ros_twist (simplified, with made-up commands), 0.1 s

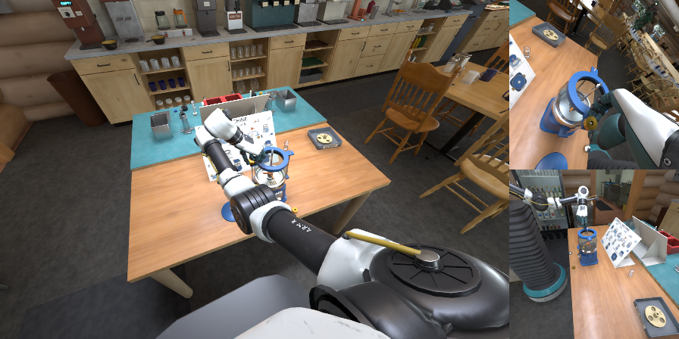R 562 -256 287, 0 0 -100, -32 -95 0, 19, tips 7 30 124, 24 64 125, 6 63 124, -10 42 56, -22 42 51. Base. Head -25 48. Camera 64 -35 839, 61 -28 -74, -42 -91 0

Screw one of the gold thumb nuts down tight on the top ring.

twist: {linear: {x: 0.000, y: 0.002, z: 0.058}, angular: {x: 0.01, y: 0.02, z: 0.99}}
gripper: {position: 0.030}
thumb: {thumb_x: 0.019, thumb_y: -0.043, thumb_z: 0.002}
index: {index_x: 0.000, index_y: 0.029, index_z: -0.001}
middle: {middle_x: 0.000, middle_y: 0.036, middle_z: 0.000}
ring: {ring_x: 0.001, ring_y: -0.012, ring_z: 0.018}
little: {little_x: -0.001, little_y: 0.000, little_z: 0.015}
cmd_vel: {linear: {x: 0.000, y: 0.000}, angular: {z: 0.00}}
head: {pan: 0.00, tilt: 0.00}
